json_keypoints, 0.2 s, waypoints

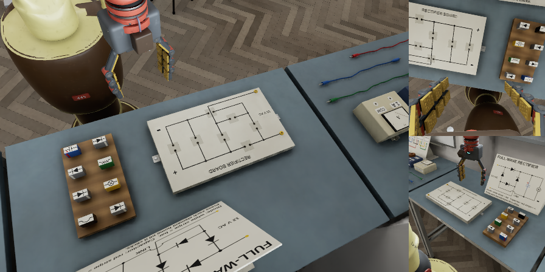R 501 209 285, 0 1 -100, 26 -96 -1, 104. Camera 883 170 743, -40 24 -88, 35 93 9
{"arm": {"points": [501.2, 208.1, 404.8, 484.3, 268.7, 285.3, 517.1, 149.0, 284.4]}}

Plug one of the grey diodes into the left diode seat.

{"arm": {"points": [523.7, 167.2, 376.0, 503.1, 203.8, 256.0, 544.4, 130.3, 256.1]}}
